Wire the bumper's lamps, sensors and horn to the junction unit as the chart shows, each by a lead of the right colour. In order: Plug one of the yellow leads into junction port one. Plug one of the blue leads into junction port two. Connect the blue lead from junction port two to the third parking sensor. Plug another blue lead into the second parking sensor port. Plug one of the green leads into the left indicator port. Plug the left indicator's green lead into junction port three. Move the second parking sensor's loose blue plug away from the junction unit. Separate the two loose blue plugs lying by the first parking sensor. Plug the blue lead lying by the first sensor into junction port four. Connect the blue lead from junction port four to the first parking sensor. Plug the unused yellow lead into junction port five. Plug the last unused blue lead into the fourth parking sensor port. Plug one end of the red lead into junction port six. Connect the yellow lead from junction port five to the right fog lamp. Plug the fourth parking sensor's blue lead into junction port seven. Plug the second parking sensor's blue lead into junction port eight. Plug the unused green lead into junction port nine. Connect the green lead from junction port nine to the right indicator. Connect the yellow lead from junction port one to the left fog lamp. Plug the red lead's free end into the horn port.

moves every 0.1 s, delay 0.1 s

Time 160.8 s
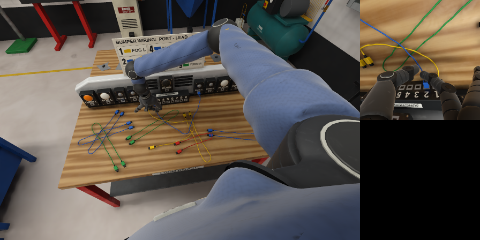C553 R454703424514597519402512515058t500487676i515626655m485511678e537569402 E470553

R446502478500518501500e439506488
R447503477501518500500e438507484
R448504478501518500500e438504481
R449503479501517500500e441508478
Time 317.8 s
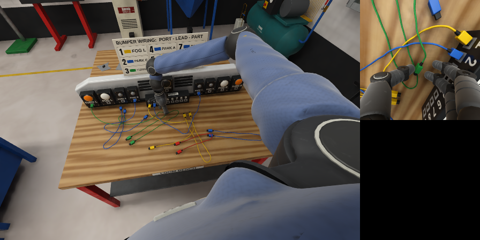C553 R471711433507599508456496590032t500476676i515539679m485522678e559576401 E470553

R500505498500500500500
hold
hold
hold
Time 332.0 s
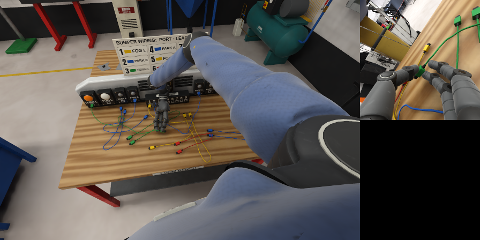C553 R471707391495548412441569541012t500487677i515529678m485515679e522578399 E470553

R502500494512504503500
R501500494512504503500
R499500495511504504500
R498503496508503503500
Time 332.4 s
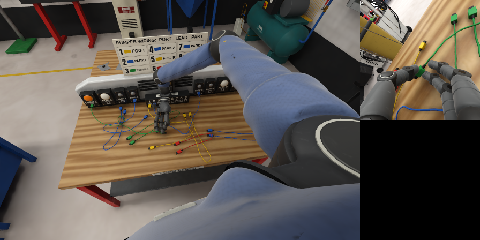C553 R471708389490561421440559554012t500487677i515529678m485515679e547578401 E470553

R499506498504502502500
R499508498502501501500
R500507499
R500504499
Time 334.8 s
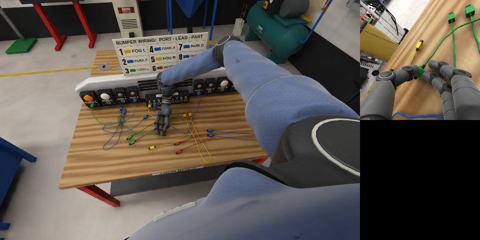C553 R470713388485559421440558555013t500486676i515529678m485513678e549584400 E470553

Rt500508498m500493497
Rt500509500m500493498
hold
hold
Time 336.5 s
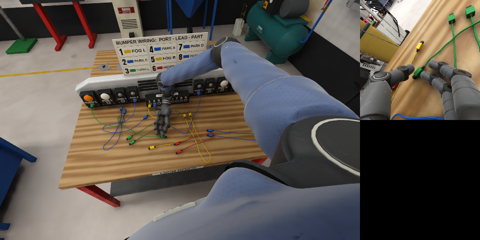C553 R470713388484557419440559554023t500475677i515529678m485512677e547584400 E470553

Rm500511504
R501500495500502498500m500513504
R502499495502505496500m500514503
R503497495504507495500m500514502
R503497497504508495500m500511501
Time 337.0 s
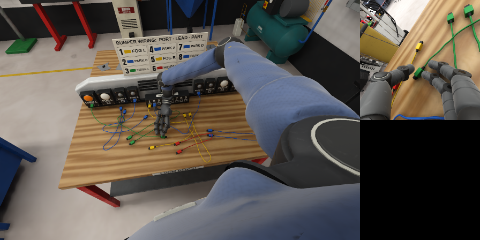C553 R470712387483559421443560557025t500475677i515529678m485516679e552584400 E470553

R503496498504508495500m500506499
R502495498504507495500m500499498e520496498
R501492497505506496500m500491497
R500489495505505497500m500490497
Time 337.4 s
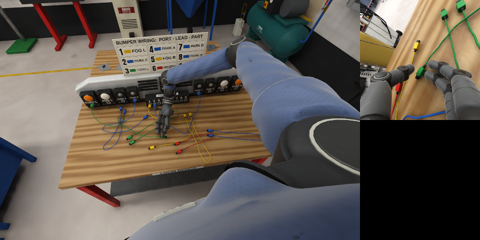C553 R471711387480565427454560566028t500475677i515529678m485523678e563584399 E470553

R501489491505503498500
R500491488505501499500t500501499
R499496487504500500500
R499501488502500500500m500499500
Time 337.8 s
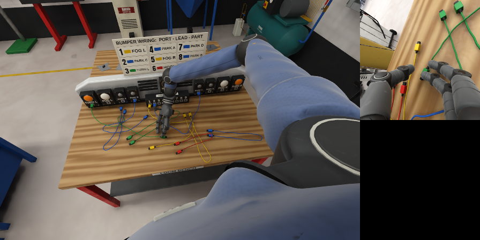C553 R471708384479571433460556573023t500475677i515529678m485513675e572581398 E470553

R500504493
R500504497
R500503499
R499500499501500500500
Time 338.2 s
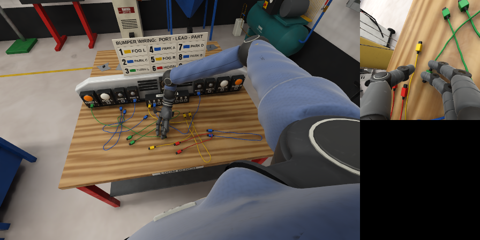C553 R471709381479572434460555573022t500476676i515529678m485512675e573582398 E470553

hold
hold
R500499500503500500500
R500499502505500500500
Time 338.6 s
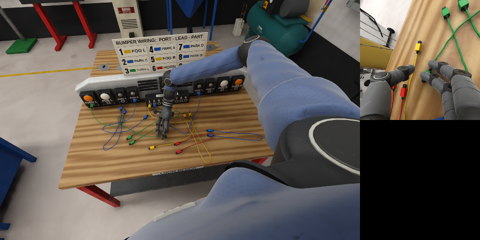C553 R471710381479573435460554574021t500476676i515529678m485511675e573582398 E470553

R500498501507500500500
R500498499507500500500
R500499498507500500500
R499499498507500500500
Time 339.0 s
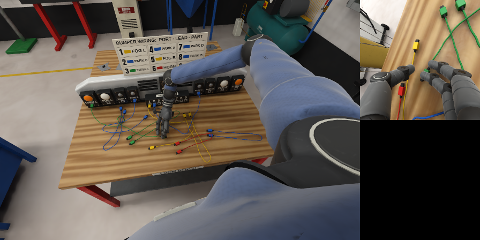C553 R471710382479578442460547578021t500476676i515529678m485512675e577581398 E470553

R499498499507500500500
R500498499507500500500
R500499498508500500500e506493500
R500499498508500500500
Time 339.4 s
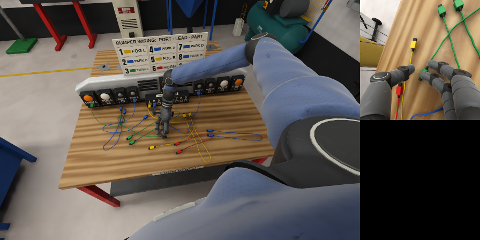C553 R471710383479584450459539583021t500476676i515529678m485512675e580579397 E470553

R499498498507500500500
R500498499507501499500
R500499499508501499500
R500499499508500500500
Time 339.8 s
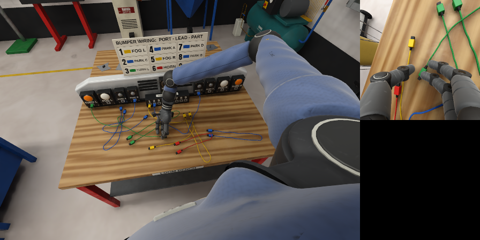C553 R471710383479589459460530586022t500476676i515529678m485512675e582577397 E470553

R500499498507500500500
R500499498507500500500
R499500499508500500500
R499500498508500500500
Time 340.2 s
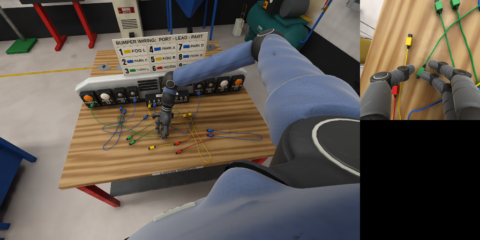C553 R471710383479593469460521589022t500476676i515529678m485512675e584576397 E470553

R500500498508500500500
R500500498508500500500
R500500499507500500500
R499500498507500500500
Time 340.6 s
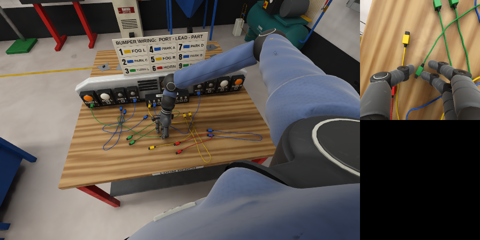C553 R471711384479596480460510591022t500476676i515529678m485512675e585576397 E470553

R499500499508500500500
R500500498508500499500
R500500499508500499500
R499501499508500500500e499498501
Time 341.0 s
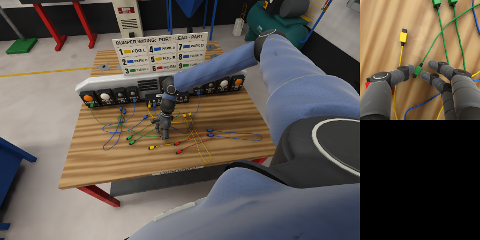C553 R471711384479597490460500592022t500476676i515529678m485512675e585576397 E470553

R499502498508500500500
R500502499508500500500
R500502499508500500500
R500502499507500500500
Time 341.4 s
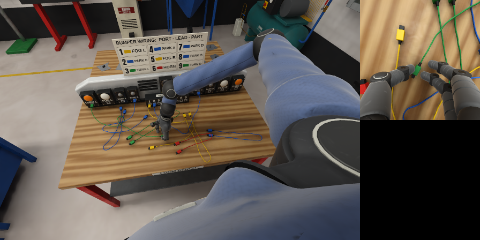C553 R471713384479598502460490591022t500476676i515529678m485512675e584576397 E470553

R500501499505500500500
hold
hold
hold
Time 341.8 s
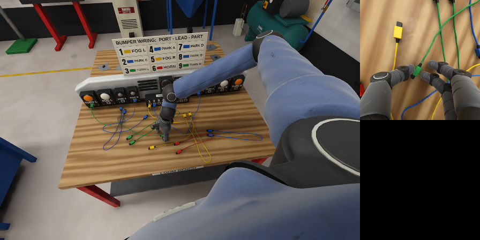C553 R471714385479597508460484590022t500476676i515529678m485512675e584577397 E470553

R500496503
R500493509
R499493512
R499493512
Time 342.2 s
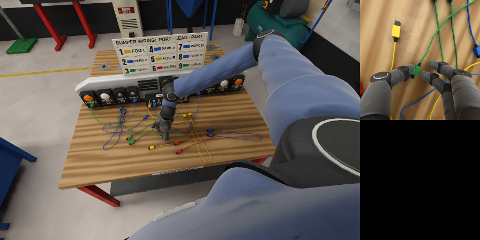C553 R471712387479597509460483590022t500476676i515529678m485512675e584576397 E470553

R500486509
R500479504
R499484500
hold
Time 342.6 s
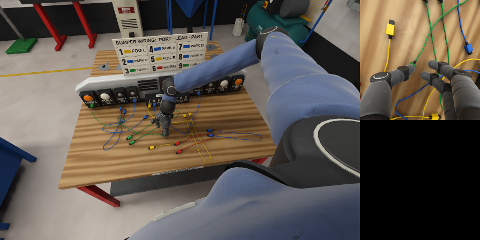C553 R471707391479597508460484590022t500476676i515529678m485512675e586573397 E470553

R500499498
hold
hold
Ri500512500m500509502
Ri500521502m500510502
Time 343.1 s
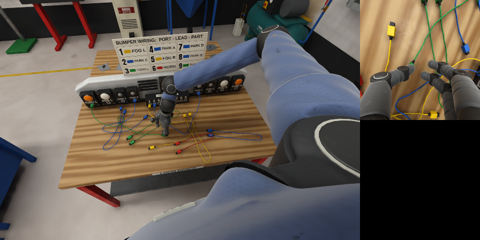C553 R471706391479597508460484590022t500476676i515529678m485512675e586573397 E470553

Ri500521502m500509502
Ri500521501
Ri500521499m500502501
Ri500521498
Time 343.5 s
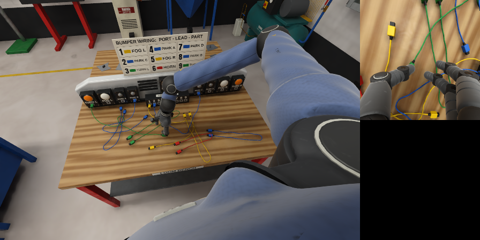C553 R471706391479597508460484590037t500476676i515551680m485522677e586573397 E470553

Ri500521497
Ri500521495
Ri500521494
Ri500521493
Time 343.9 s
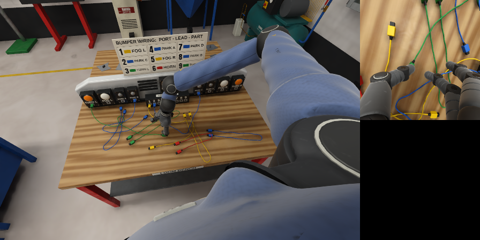C553 R471706391479597508460484590051t500476676i515576677m485523678e586573397 E470553

Ri500516494
Ri500512496
R500498499500499500500i500509497
R504497499497494499500i500507498e504494500
